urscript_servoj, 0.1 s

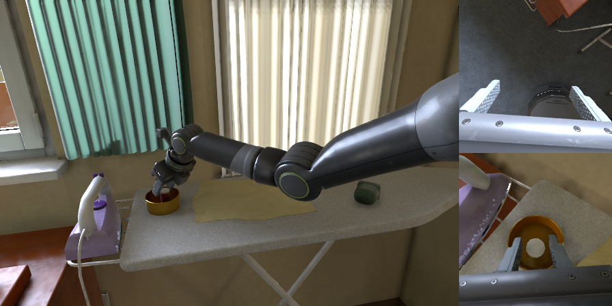R joints 53 14 45 10 -61 6, 807 -284 944, 60 -4 -80, -6 -100 0, 41. L joints 45 10 62 11 -106 7, 641 235 896, 0 0 -100, 0 -100 0, 110. Torso joints 774. Camera 193 231 1342, 55 -75 -36, -82 -57 -5
servoj([0.9303, 0.2500, 0.7836, 0.1815, -1.0635, 0.1132]) # right
rq_move(160) # right
servoj([0.7841, 0.1675, 1.0851, 0.1975, -1.8477, 0.1144]) # left
rq_move(0) # left
set_torso([0.774])

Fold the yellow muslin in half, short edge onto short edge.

servoj([0.9268, 0.2666, 0.9122, 0.1956, -1.2241, 0.1258]) # right
